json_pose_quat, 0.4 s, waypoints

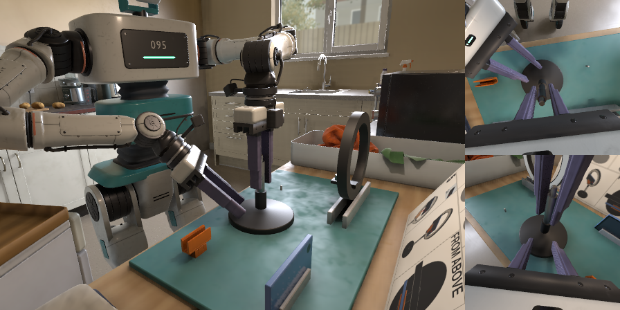R 459 -29 863, 50 50 -70, 71 -71 0, 50. L 497 7 923, 0 0 -100, -15 99 0, 32. Base. Camera 874 -452 1161, -68 67 -29, 71 70 -4
{"right": {"position": [0.459, -0.029, 0.863], "rotation": [0.147, -0.852, -0.355, -0.356], "gripper": 0.050}, "left": {"position": [0.497, 0.007, 0.923], "rotation": [0.002, -0.073, 0.997, 0.000], "gripper": 0.032}, "base": [0.000, 0.000, 0.000]}

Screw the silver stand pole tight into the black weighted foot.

{"right": {"position": [0.460, -0.030, 0.860], "rotation": [0.147, -0.854, -0.354, -0.353]}, "left": {"position": [0.498, 0.007, 0.922], "rotation": [-0.003, -0.473, 0.881, -0.001]}}
